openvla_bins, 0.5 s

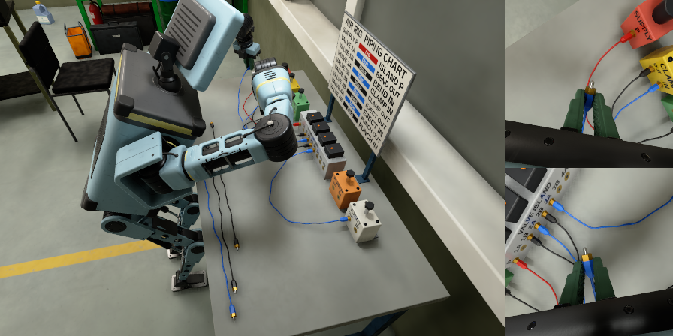R 92 -160 1095, 22 74 63, -49 65 -59, 14. L -12 -469 1379, 13 49 86, 84 40 -36, 14. Base. Camera 861, 0 -67 -74

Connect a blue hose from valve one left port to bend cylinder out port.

165 101 147 127 87 85 0 189 153 103 128 173 178 0 128 128 128
